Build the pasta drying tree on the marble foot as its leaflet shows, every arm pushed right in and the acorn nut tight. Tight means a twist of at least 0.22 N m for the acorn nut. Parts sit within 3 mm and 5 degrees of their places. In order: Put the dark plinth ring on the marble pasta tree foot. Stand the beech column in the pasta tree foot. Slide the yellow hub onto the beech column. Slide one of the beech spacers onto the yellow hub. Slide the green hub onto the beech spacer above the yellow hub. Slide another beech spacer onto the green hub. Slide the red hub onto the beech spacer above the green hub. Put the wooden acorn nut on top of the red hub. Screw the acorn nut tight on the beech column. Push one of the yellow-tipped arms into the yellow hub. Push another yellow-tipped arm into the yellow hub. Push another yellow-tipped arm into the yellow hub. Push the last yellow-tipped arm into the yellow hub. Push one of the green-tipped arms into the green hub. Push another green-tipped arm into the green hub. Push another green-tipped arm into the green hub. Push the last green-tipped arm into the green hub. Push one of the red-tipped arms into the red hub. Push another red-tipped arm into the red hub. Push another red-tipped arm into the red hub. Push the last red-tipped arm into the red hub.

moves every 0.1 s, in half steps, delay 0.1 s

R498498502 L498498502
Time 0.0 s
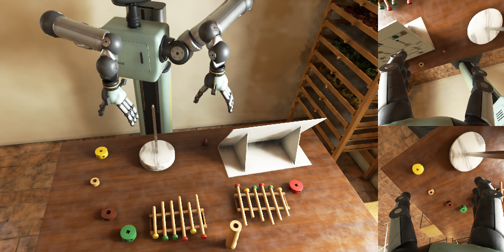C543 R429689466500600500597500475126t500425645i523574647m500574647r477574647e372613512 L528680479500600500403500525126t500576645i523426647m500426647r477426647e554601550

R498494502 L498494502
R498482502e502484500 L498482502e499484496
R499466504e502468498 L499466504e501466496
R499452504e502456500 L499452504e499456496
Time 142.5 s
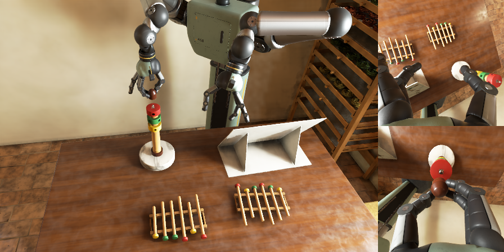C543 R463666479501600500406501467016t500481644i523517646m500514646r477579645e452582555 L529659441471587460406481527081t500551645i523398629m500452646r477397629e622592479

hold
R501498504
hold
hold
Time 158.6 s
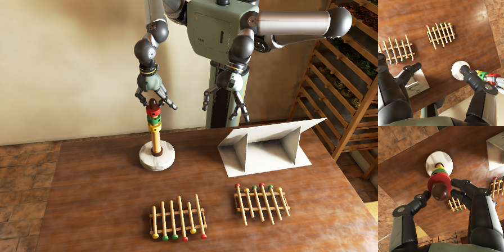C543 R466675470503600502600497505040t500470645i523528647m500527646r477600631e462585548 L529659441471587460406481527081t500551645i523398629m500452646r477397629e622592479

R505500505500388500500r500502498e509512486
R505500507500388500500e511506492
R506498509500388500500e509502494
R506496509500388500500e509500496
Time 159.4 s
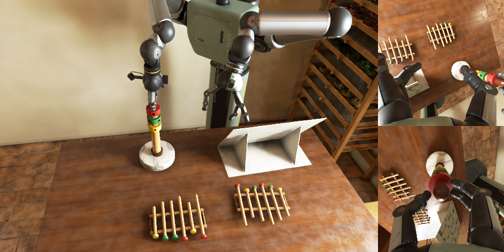C543 R467675472498600502484497599040t500470645i523528647m500527646r477602629e463584548 L529659441471587460406481527081t500551645i523398629m500452646r477397629e622592479

R498498511500388500500e497494505
R496498509500388500500e496490509
R494500509500386500500e494494509
R493498507498388500500e489498506
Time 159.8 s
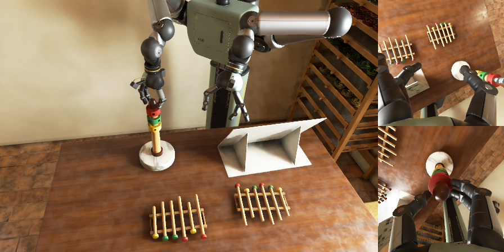C543 R466675474496600500416497554040t500470645i523528647m500527646r477602629e462582551 L529659441471587460406481527081t500551645i523398629m500452646r477397629e622592479

R493498505500388500500e491498508
R493498504500386500500e495496505
R493498504500390500500e501492506
R494498503500414500500
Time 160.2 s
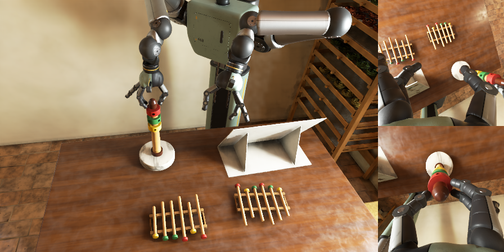C543 R465675474498600497404497474040t500470645i523528647m500527646r477602629e461580553 L529659441471587460406481527081t500551645i523398629m500452646r477397629e622592479

R496498503500440500500
R498498502500468498500
hold
hold
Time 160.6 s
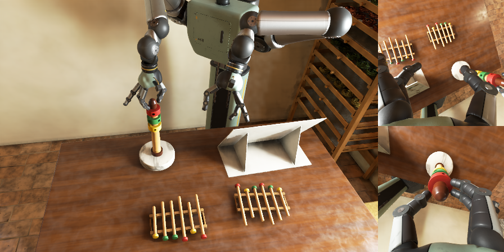C543 R465675474499600497415498447040t500470645i523528647m500527646r477602629e461579553 L529659441471587460406481527081t500551645i523398629m500452646r477397629e622592479

hold
R500498502498502500500t500503500i500496500m500498501
Rt500505500i500495500m500496501
R499498504500504500500i500495500
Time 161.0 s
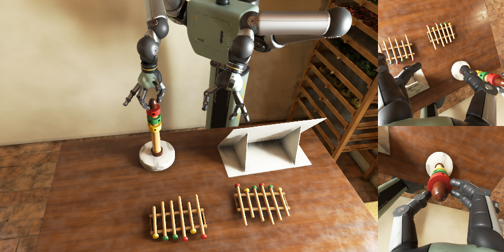C543 R465675473499600496415497448037t500472645i523525647m500526647r477602629e461579554 L529659441471587460406481527081t500551645i523398629m500452646r477397629e622592479

Rt500505500i500495500m500495500
R498498502500504500500t500505500i500495500m500494500
R500498502500504500500t500505500i500495500m500494500
R500498502500504500500t500499500i500495500m500494500
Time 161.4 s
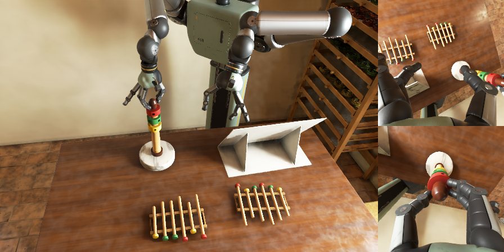C543 R465675474499600497413497451028t500476645i523519647m500521647r477602629e461579553 L529659441471587460406481527081t500551645i523398629m500452646r477397629e622592479

R498500502500504500500t500499500i500495500m500499500
R498500502500504500500i500495500
R501498504500504500500i500494500m500500499
R501498504498504500500i500494499
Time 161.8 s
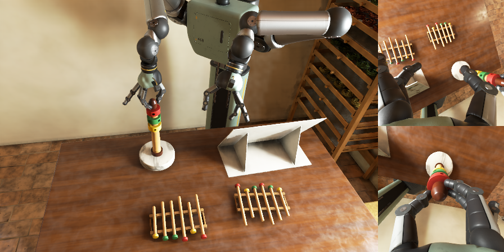C543 R464675474499600497412498453029t500474645i523514647m500520647r477602629e461579553 L529659441471587460406481527081t500551645i523398629m500452646r477397629e622592479

R501498504498504500500i500494500
R501498504500504500500t500505499i500497499m500496499
R501498504500510500500t500515495i500491496m500489496r500496504
R503498506500538500500t500519493i500488494m500485495r500494505
